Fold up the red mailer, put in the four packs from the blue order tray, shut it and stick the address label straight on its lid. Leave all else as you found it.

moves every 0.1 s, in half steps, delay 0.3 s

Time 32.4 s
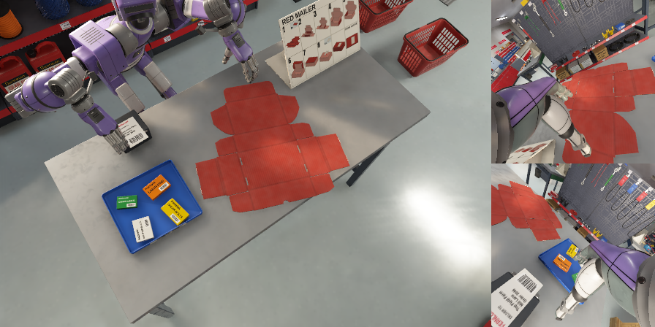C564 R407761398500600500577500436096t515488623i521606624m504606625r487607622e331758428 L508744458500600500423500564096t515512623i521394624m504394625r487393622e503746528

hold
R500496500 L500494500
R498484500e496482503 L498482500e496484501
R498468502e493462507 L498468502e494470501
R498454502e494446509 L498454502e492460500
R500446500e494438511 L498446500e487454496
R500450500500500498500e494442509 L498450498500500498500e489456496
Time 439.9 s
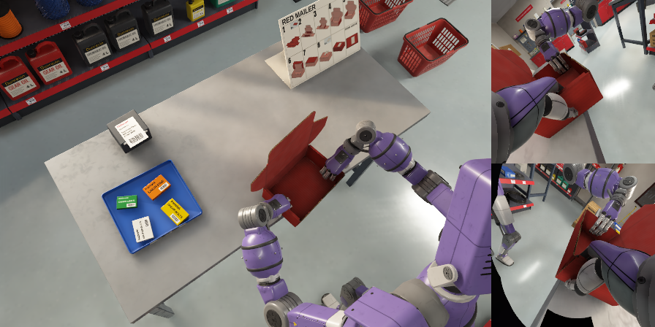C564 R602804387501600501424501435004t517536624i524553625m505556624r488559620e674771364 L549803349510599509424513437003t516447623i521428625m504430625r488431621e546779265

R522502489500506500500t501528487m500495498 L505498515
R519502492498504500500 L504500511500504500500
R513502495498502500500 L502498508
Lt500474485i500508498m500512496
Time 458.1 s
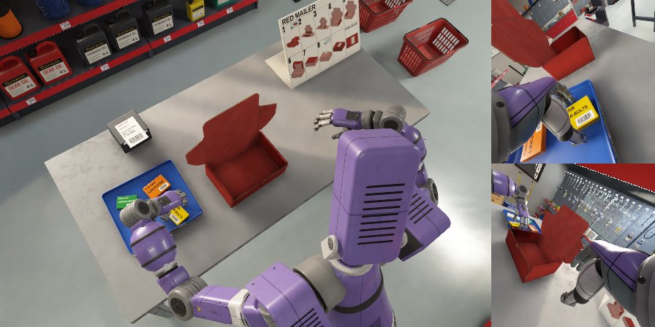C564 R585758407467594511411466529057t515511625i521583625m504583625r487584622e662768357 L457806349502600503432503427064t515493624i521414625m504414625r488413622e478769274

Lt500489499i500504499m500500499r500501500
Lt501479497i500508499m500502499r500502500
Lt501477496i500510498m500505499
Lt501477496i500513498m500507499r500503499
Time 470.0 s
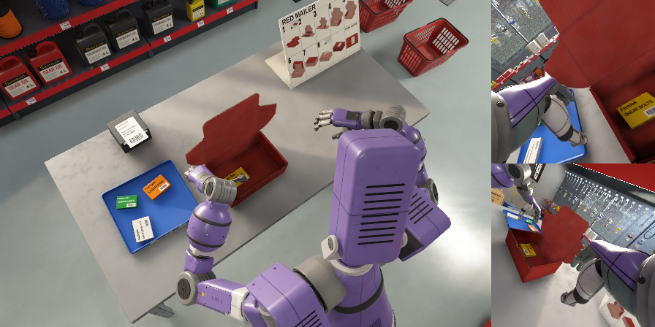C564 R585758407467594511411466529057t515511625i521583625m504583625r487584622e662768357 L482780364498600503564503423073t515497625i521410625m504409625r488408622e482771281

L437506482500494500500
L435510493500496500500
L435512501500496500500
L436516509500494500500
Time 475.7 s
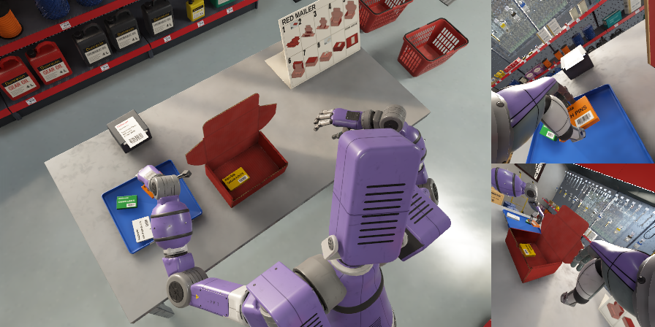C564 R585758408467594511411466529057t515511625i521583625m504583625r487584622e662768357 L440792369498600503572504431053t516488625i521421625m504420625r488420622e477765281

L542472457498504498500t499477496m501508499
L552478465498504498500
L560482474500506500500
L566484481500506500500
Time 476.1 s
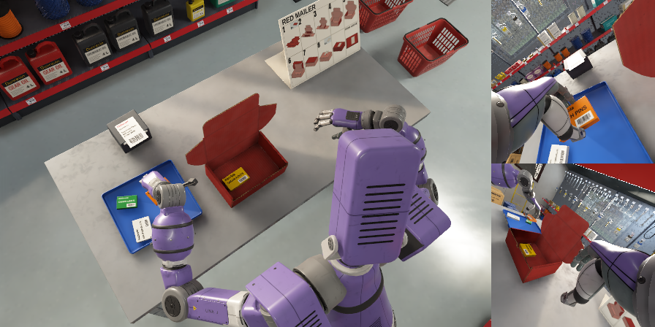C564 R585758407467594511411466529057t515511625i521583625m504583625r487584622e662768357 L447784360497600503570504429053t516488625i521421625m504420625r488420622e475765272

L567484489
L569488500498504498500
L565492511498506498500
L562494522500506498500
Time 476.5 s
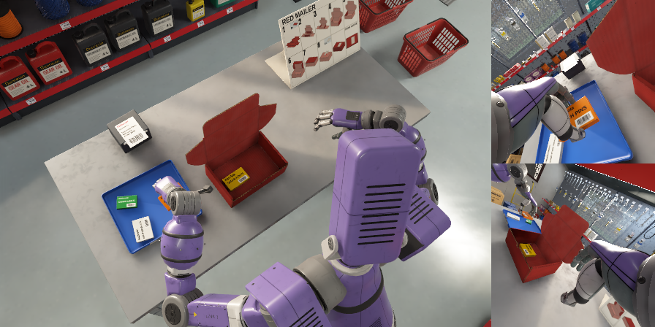C564 R585758407467594511411466529057t515511625i521583625m504583625r487584622e662768357 L460780355497600504568505426053t515488624i521421625m504420625r488420622e475767267

L559498531
L558500537500502500500
L559498539500504500500
L558498537
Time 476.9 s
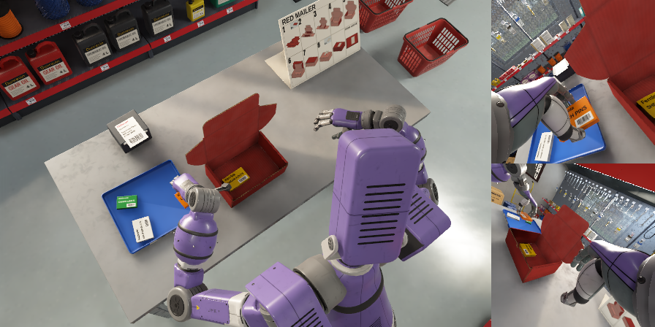C564 R585758407467594511411466529057t515511625i521583625m504583625r487584622e662768357 L473779358498600503565504424053t515488624i521421625m504420625r488420622e478769272

L558498535
L556500536500502500500e520500547
L554502536
L556502538500504500500
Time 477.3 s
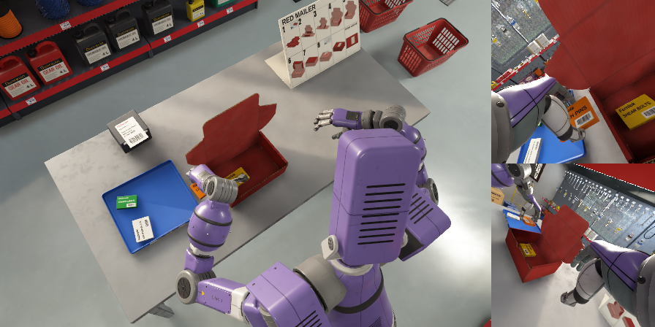C564 R585758407467594511411466529057t515511625i521583625m504583625r487584622e662768357 L486779366498600503564504423053t515488624i521421625m504420625r488420622e482771283

L556500538
L556498538
L557498540500502500500
L555500540e525490544
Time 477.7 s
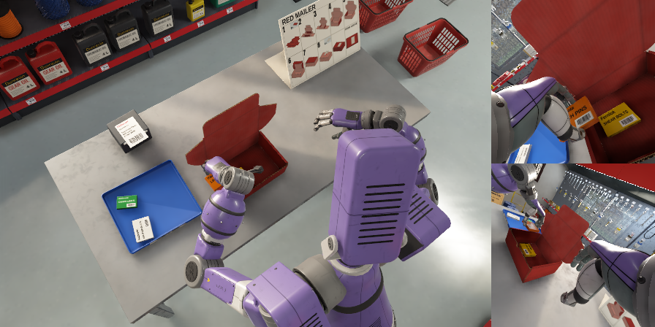C564 R585758407467594511411466529057t515511625i521583625m504583625r487584622e662768357 L497779374498600503562504422053t515488624i521421625m504420625r488420622e487771293

L557500540502502500500e511476543
L555500540502502500500e502464542
L555500540e503460544
L555500540500502500500e505458546
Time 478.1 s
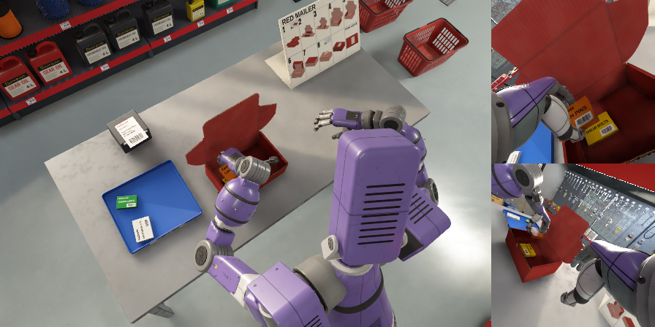C564 R585758408467594511411466529057t515511625i521583625m504583625r487584622e662768357 L509779382498600503562503421053t515488624i521421625m504420625r488420622e494770303

L555504538e509460545
L550510537
L548520535502502498500
L536536526
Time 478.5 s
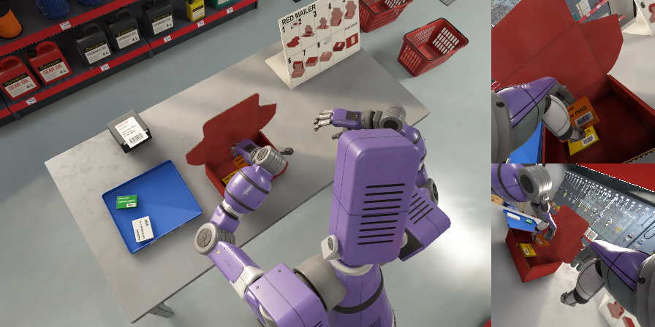C564 R585758408467594511411466529057t515511625i521583625m504583625r487584622e662768357 L521779391497600503561504421053t515488624i521421625m504420625r488420622e494762312

L522550516e519512502
L508550509500500500500
L503536504
L502520502
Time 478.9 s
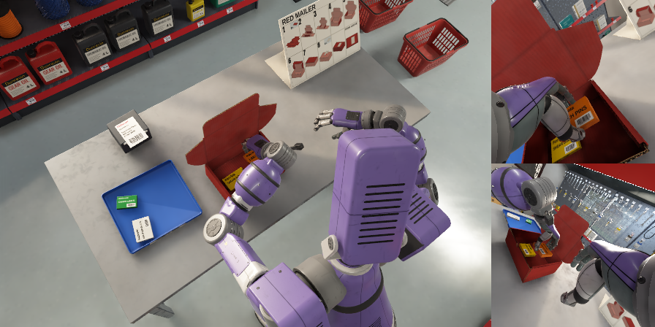C564 R585758408467594511411466529057t515511625i521583625m504583625r487584622e662768357 L529785397498600503560503420053t515488624i521421625m504420625r488420622e500760318

L500506500
L500500500
Lt501477496m499507499r501503500
hold
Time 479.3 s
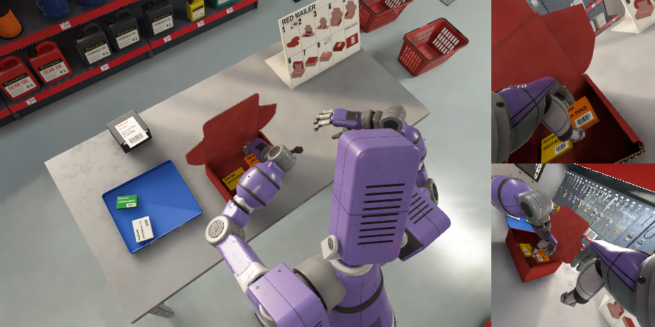C564 R585758407467594511411466529057t515511625i521583625m504583625r487584622e662768357 L530792398498600503560504420053t515488624i521421625m504420625r488420622e502763318

hold
L498502500
L498506500
L500510498
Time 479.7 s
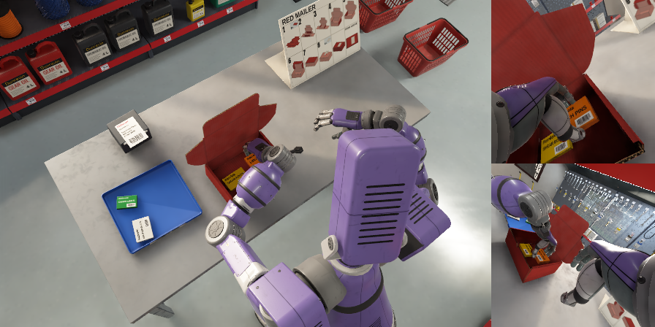C564 R585758408467594511411466529057t515511625i521583625m504583625r487584622e662768357 L530792398498600503560504420053t515488624i521421625m504420626r488420622e502763317

L500512498
L500512500
L500512500
L502510500
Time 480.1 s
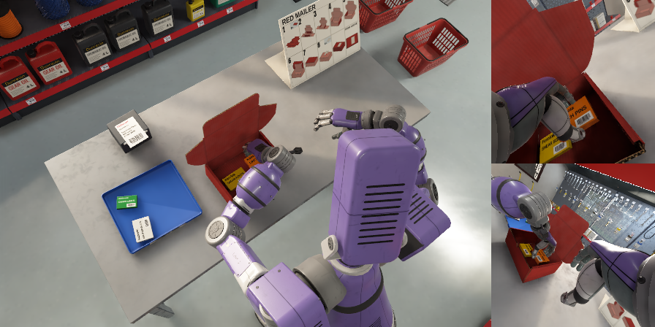C564 R585758408467594511411466529057t515511625i521583625m504583625r487584622e662768357 L530794398498600503560504420053t515488624i521421625m503420626r488420622e502763317

L500510498
L500510498
L500512500
L500510500
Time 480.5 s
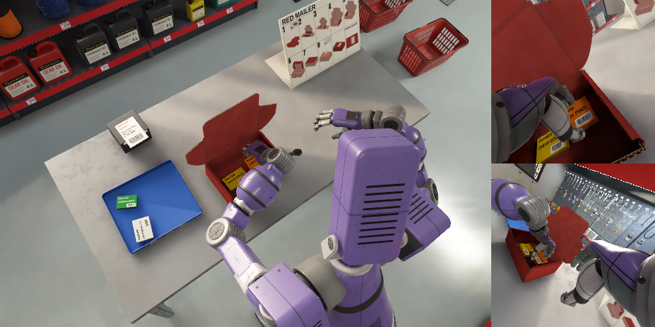C564 R585758408467594511411466529057t515511625i521583625m504583625r487584622e662768357 L530796398498600503560504420053t515488624i521421625m503420626r488420622e502764316

L500510500
L500512500
L500512500
L500510500
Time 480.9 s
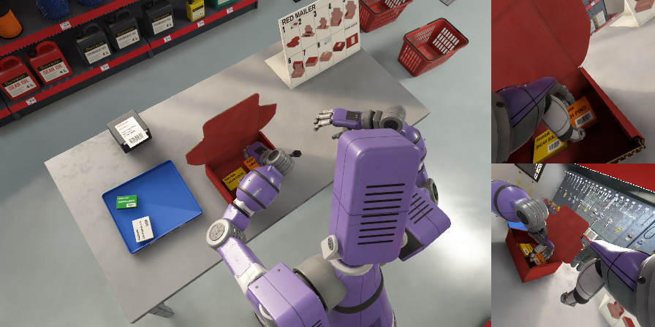C564 R585758408467594511411466529057t515511625i521583625m504583625r487584622e662768357 L530798398498600503560504420053t515488624i521421625m503420626r488420622e502765316

L500510500
L500510500
L500512500
L500512500
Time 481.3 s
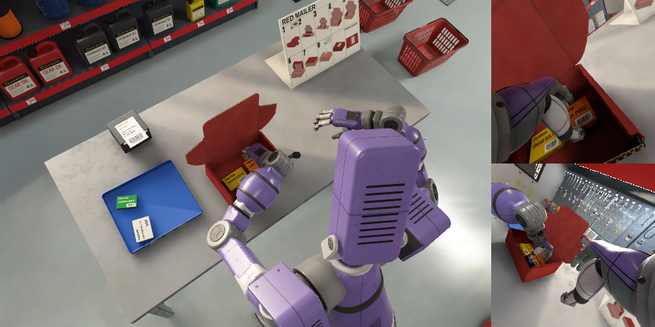C564 R585758407467594511411466529057t515511625i521583625m504583625r487584622e662768357 L530801398498600503560504420053t515488624i521421625m503420626r488420622e503766315

L500512498
L500512500
L500512500
L502508500
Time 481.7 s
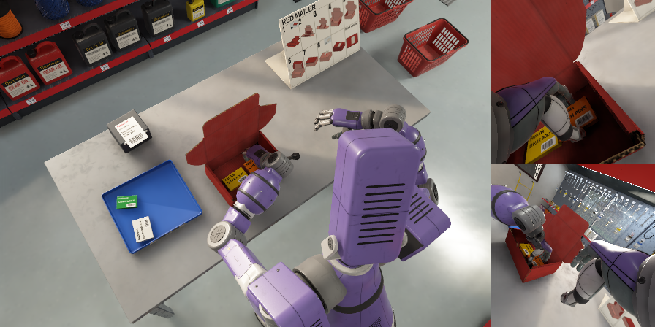C564 R585758408467594511411466529057t515511625i521583625m504583625r487584622e662768357 L530804398498600503560504420053t515488624i521421625m503420626r488420622e503767314

L500504500
L500502502i499513498m501508498
L500502500
L502502500
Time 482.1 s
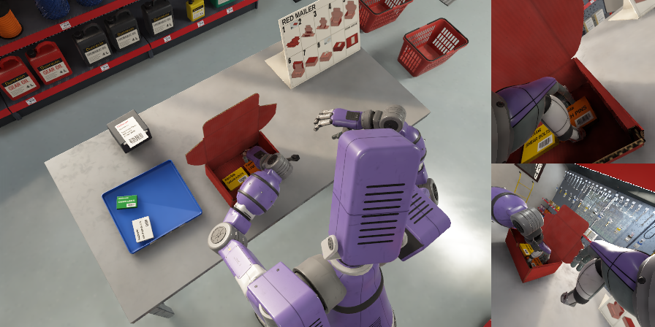C564 R585758408467594511411466529057t515511625i521583625m504583625r487584622e662768357 L530806398498600503560504420053t515488624i521421625m503420626r488420622e504768314

L500504500
L500504498
L500500500
hold
L500500500
hold
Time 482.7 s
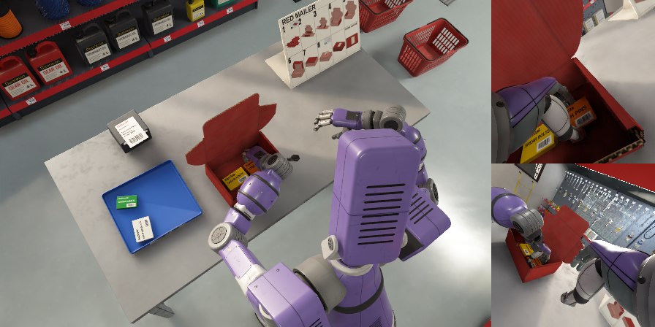C564 R585758407467594511411466529057t515511625i521583625m504583625r487584622e662768357 L530806398498600503560504420053t515488624i520421625m504421625r488420622e504768314

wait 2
Lt500484498i500509499m500505499r500502500
Lt500495500i500503500m500502500r500501500
Lt500501500i500499500m500499500r500499500
Lt500501500i500499500m500499500r500498500
Lt500501500i500498500m500498500r500497500
Lt500502500i500498500m500498500r500497500
Lt500506500i500493500m500494500r500494500
Lt500508500i500491500m500491500r500491500
Lt500505500
Lr499496500
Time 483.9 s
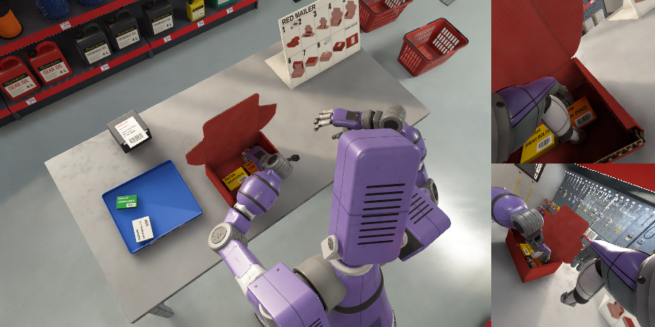C564 R585758407467594511411466529057t515511625i521583625m504583625r487584622e662768357 L530806398498600503560504420058t515491624i520418625m504418625r488417622e504768314

Li501499500
hold
hold
L500486500
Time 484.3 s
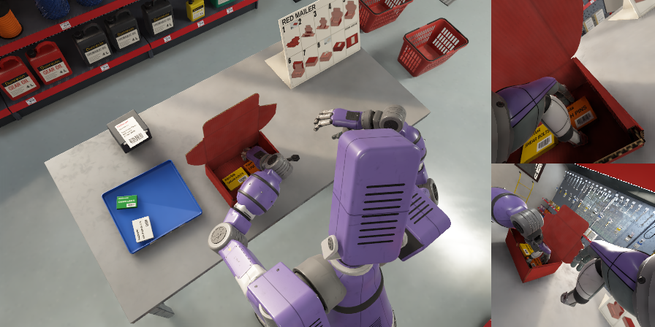C564 R585758407467594511411466529057t515511625i521583625m504583625r487584622e662768357 L530806398498600503560504420074t515498624i521409625m504409625r487408622e504768314

L500468500
L500450500
L500438500498500502500
L495432495
L490430490
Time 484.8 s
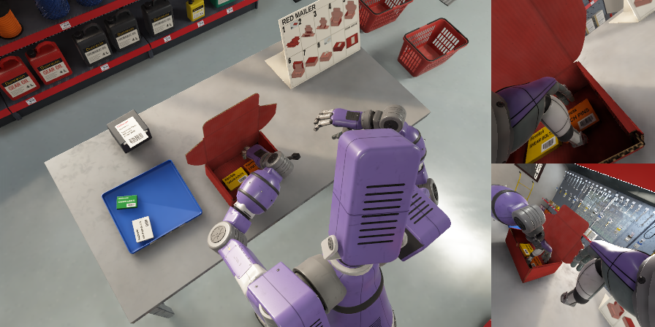C564 R585758407467594511411466529057t515511625i521583625m504583625r487584622e662768357 L530802398498600503560504420074t515498624i521409625m504409625r487408622e503767314

L482436483e476476505
L475442476500498500500
L464462471500494500500e465484489
L455482466500488500500e453478481
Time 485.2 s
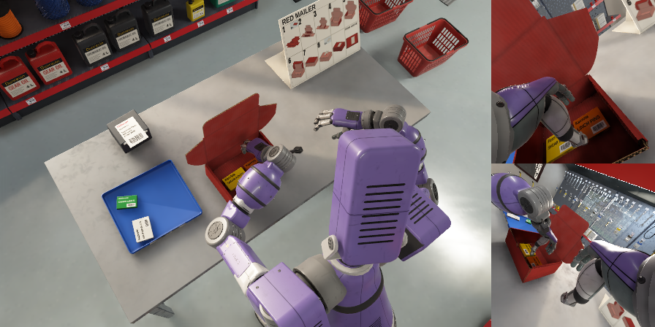C564 R585758408467594511411466529057t515511625i521583625m504583625r487584622e662768357 L529788396498600503560504420074t515498624i521409625m504409625r487408622e502763317

L447494462500484500500e444470476
L445498460500482500500e449476471
L445502460498482500500
L445500460498484502500
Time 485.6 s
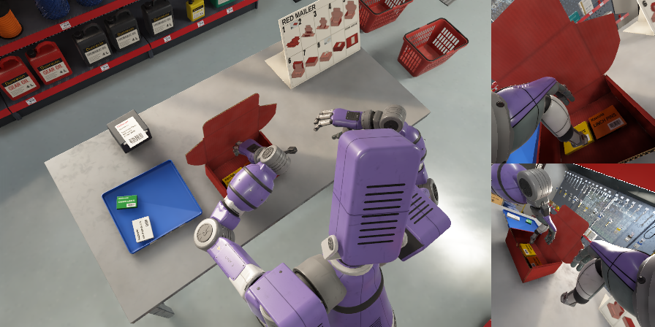C564 R585758407467594511411466529057t515511625i521583625m504583625r487584622e662768357 L521780390497600504565505424074t515498624i521409625m504409625r487408622e494759315

L443502460500484502500
L443500460500484500500
L445500460500486500500e467498460
L447498460500486502500
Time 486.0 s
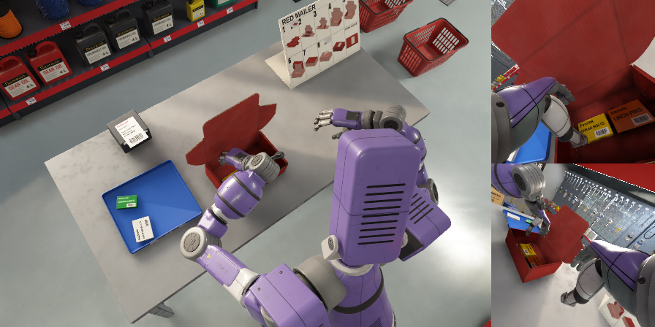C564 R585758408467594511411466529057t515511625i521583625m504583625r487584622e662768357 L509780381496600503573505432074t515498624i521409625m504409625r487408622e485757308

L445500460500486502500
L445500460500486500500
L445500460500486500500
L443502460500486502500
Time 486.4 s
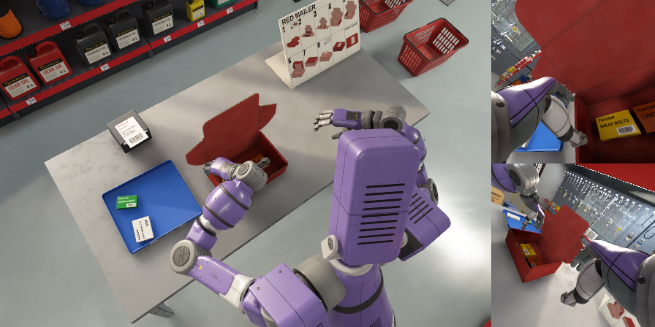C564 R585758407467594511411466529057t515511625i521583625m504583625r487584622e662768357 L497780372495600503580506441074t515498624i521409625m504409625r487408622e478757299

L445502460500486502500
L447502460500484500500e477490456
L445500460500480500500
L441502461498474500500
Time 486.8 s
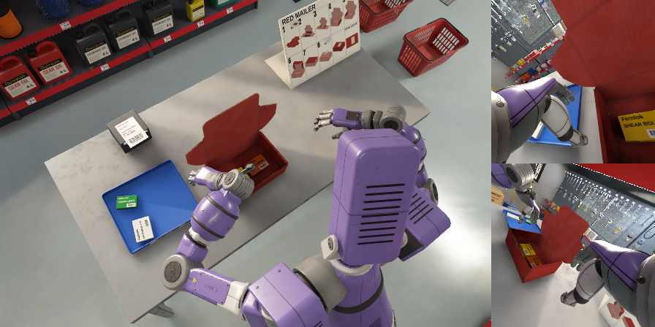C564 R585758407467594511411466529057t515511625i521583625m504583625r487584622e662768357 L485781364494600503586507449074t515498624i521409625m504409625r487408622e473757289

L442506463498472500500
L442508465500472500500
L442510465500472500500
L440510463500470500500
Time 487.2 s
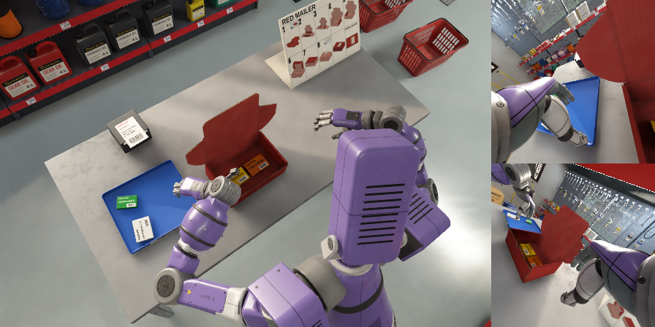C564 R585758407467594511411466529057t515511625i521583625m504583625r487584622e662768357 L475781356494600503592507461074t515498624i521409625m504409625r487408622e470756280

L440512467500472500500e493492475
L443512469500472500500
L441514469500470500500
L441516471500472500500
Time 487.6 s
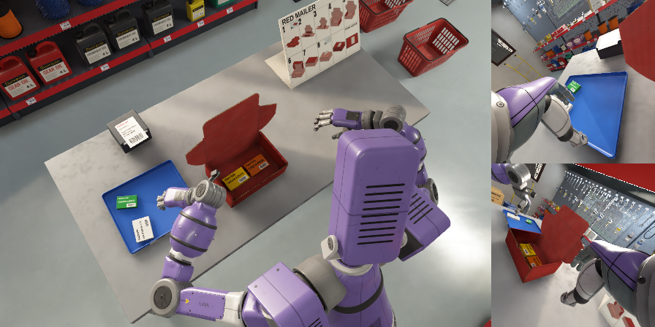C564 R585758407467594511411466529057t515511625i521583625m504583625r487584622e662768357 L461783348494600501598506484074t515498624i521409625m504409625r487408622e468755273

L439518471498470500500
L442520473500470500500
L444526476500472498500
L444530476500476498500e499498494
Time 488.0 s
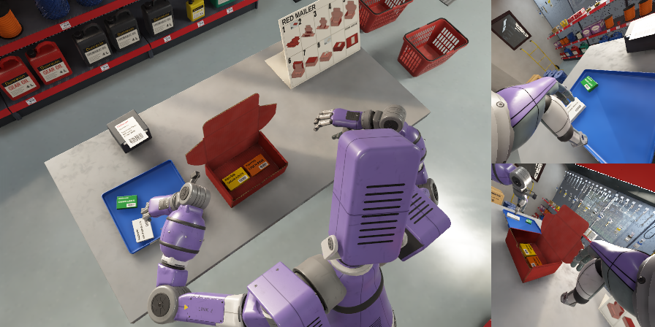C564 R585758407467594511411466529057t515511625i521583625m504583625r487584622e662768357 L449786341494600500600506505074t515498624i521409625m504409625r487408622e467754269

L449536480500478500500
L451540481500480500500
L461536487500484500500
L472524493502488500500
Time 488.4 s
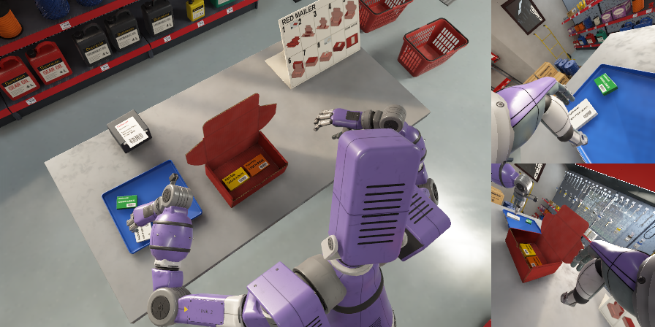C564 R585758407467594511411466529057t515511625i521583625m504583625r487584622e662768357 L437792336496600498597504524074t515498624i521409625m504409625r487408622e467755268

L487514496
hold
hold
hold
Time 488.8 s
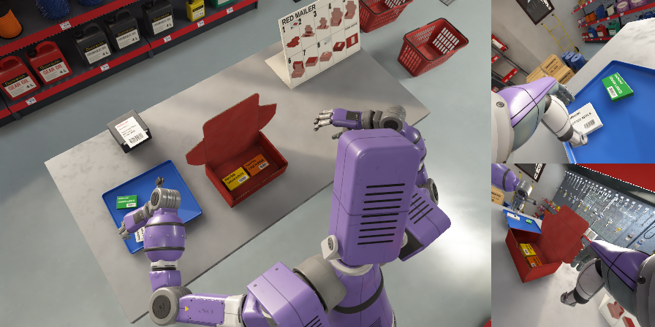C564 R585758408467594511411466529057t515511625i521583625m504583625r487584622e662768357 L430799333497600499594503535074t515498624i521409625m504409625r487408622e468756268

L500502500
L500508500
L500512500
L500512500
L500512502
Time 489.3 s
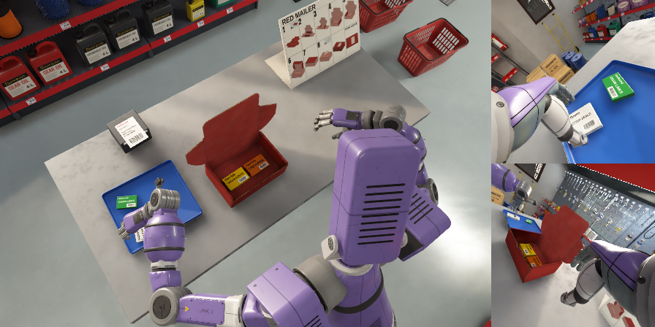C564 R585758407467594511411466529057t515511625i521583625m504583625r487584622e662768357 L430799333497600499594503535074t515498624i521409625m504409625r487408622e468756268

L502512502
L502510502
L502510502
L502512500
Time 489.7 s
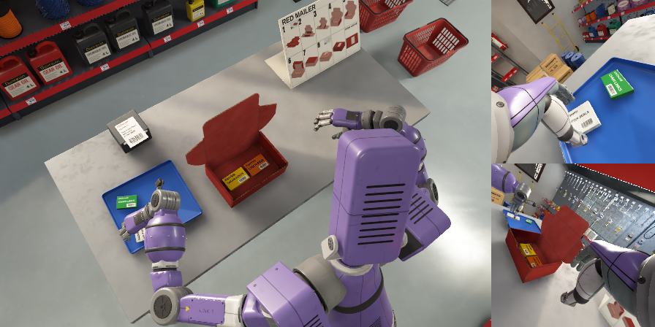C564 R585758407467594511411466529057t515511625i521583625m504583625r487584622e662768357 L430802333497600499594503535074t515498624i521409625m504409625r487408622e469757268

L502514500
L500510502
L500506502
L500502500
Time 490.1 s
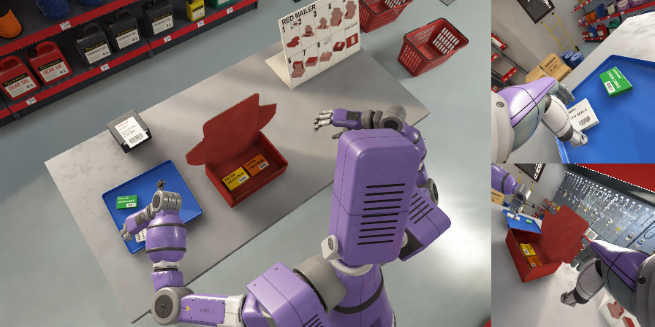C564 R585758407467594511411466529057t515511625i521583625m504583625r487584622e662768357 L430804333497600499594503535074t515498624i521409625m504409625r487408622e469758268

L500504498
hold
L500504500
hold
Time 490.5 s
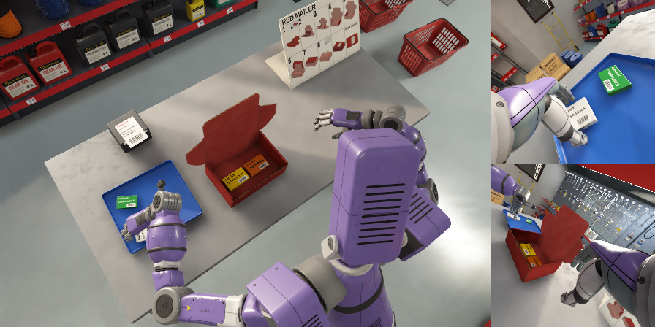C564 R585758408467594511411466529057t515511625i521583625m504583625r487584622e662768357 L430805334497600499594503535074t515498624i521409625m504409625r487408622e470759268

L500504500
L500502500
L500504500
L500500500
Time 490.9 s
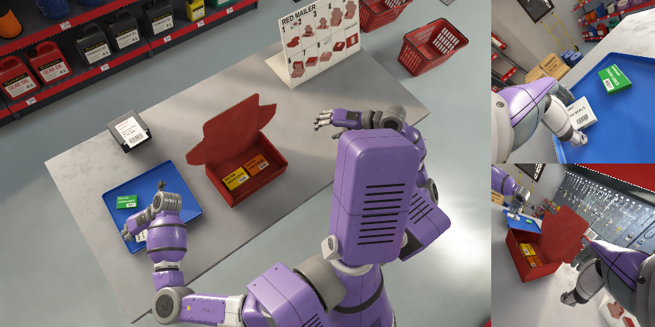C564 R585758407467594511411466529057t515511625i521583625m504583625r487584622e662768357 L430806334497600499594503535074t515498624i521409625m504409625r487408622e470759268

Lt500499500
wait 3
Lt499500500
hold
hold
L502498500
hold
L500500500
hold
hold
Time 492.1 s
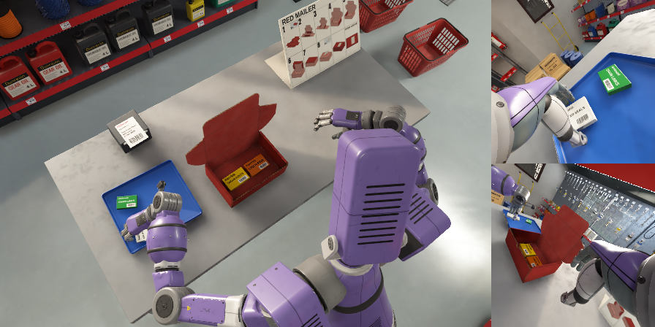C564 R585758407467594511411466529057t515511625i521583625m504583625r487584622e662768357 L430806334497600499594503535074t515498624i521409625m504409625r487408622e470759268

Lt500495500i500505500m500505500r500504500
Lt500489500i500510500m500511500r500510500
Lt500488500i500512500m500512500r500511500
Lt500489500i500512500m500512500r500511500
Lt500501500i500504500m500501500r500508500
Lt501492499m500500499r500501500
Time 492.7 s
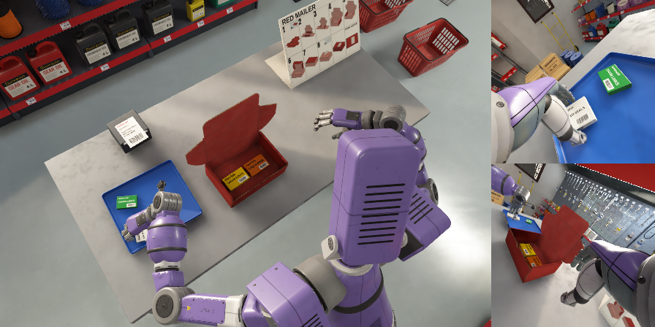C564 R585758407467594511411466529057t515511625i521583625m504583625r487584622e662768357 L430806334497600499594503535064t515493624i521414625m504414625r487413622e470759268

Lt501482498i500505499m500501499r500501499
Lt501475497i499509499m500505499r500502499
Lt500478497i499511499
Lt500478496i500514498m501509498
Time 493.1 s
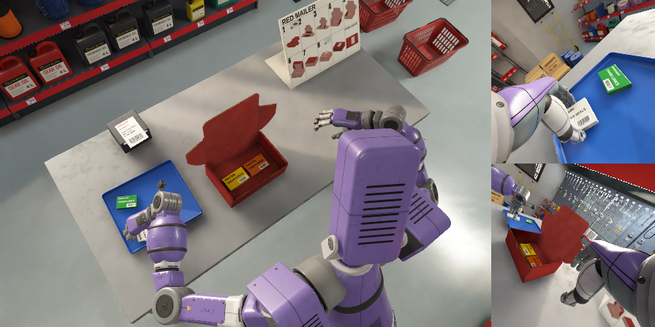C564 R585758407467594511411466529057t515511625i521583625m504583625r487584622e662768357 L430806334497600499594503535055t515491624i521421626m504420625r487422622e470759268

Lr501503500
Li500514498
Li499513498m500508499
hold
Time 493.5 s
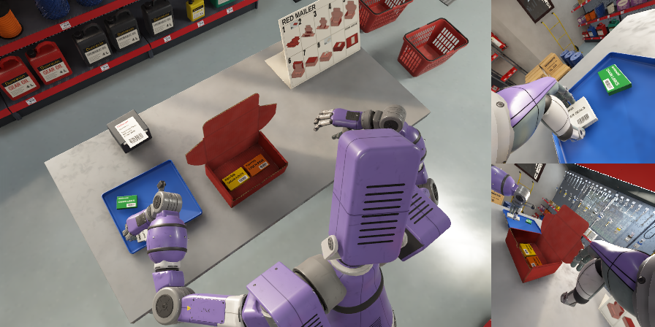C564 R585758407467594511411466529057t515511625i521583625m504583625r487584622e662768357 L430806334497600499594503535052t516487624i521420626m504420625r487420622e470759268

hold
L498486500500500498500
L498472500
L502456502500504500500
L511446504500510500500
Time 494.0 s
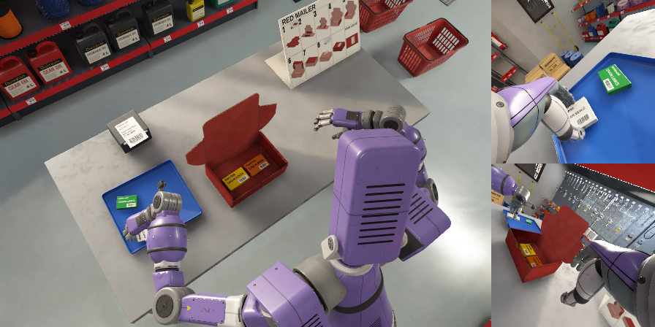C564 R585758407467594511411466529057t515511625i521583625m504583625r487584622e662768357 L430806334497600499594503535052t515487624i521420625m504420625r488421622e470759268

L524446509500516500500
L539456513500518500500
L548466517500520500500
L553470522500520500500
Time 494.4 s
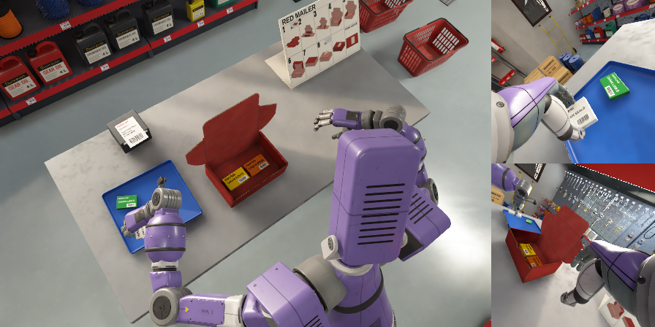C564 R585758407467594511411466529057t515511625i521583625m504583625r487584622e662768357 L432796334497600499595503530052t515487624i521420625m504420625r488421622e468756268

L552474524500524498500t499477496
L552476526500528498500e498492509
L554478526500528500500
L556478527500528500500
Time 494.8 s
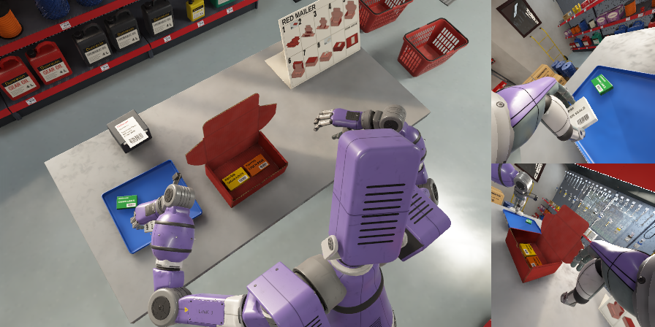C564 R585758407467594511411466529057t515511625i521583625m504583625r487584622e662768357 L442789338497600500599503515052t515487624i521420625m504420625r488421622e468755268

L554482526500528500500
L553482528500528500500
L553486530500526498500
L553488532500526498500
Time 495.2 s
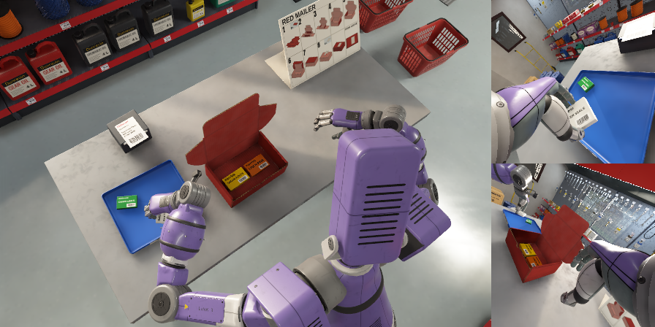C564 R585758407467594511411466529057t515511625i521583625m504583625r487584622e662768357 L453784344497600500600503495052t514487624i521421625m504420625r488420622e468755270

L556488534500528500500e503498526
L556490534500528500500
L556492534500528500500
L554496534500528498500
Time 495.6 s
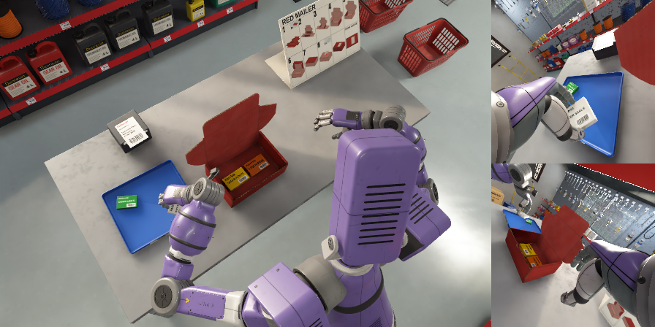C564 R585758407467594511411466529057t515511625i521583625m504583625r487584622e662768357 L465781351497600500597503475052t514487624i521421625m504420625r488420622e469755274

L552496536500526498500
L552498536500524500500
L555500538502524500500e511500535
L555500538500522498500
